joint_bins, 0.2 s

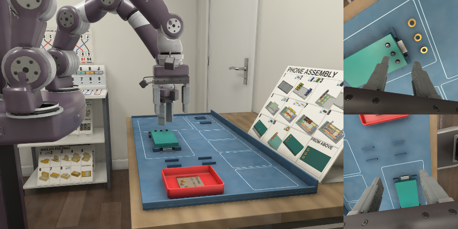R joints -5 8 25 103 0 44 -84, 413 -161 162, 1 0 -100, -100 1 -1, 70. L joints -18 23 30 92 0 36 -21, 433 64 73, -1 0 -100, 63 78 0, 44. Torso joints 660. Base. Camera 274 -927 324, 18 96 -22, 98 -18 -1

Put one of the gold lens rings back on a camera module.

128 128 128 128 128 128 128 190 135 128 128 128 126 129 152 96 128 128 128 128
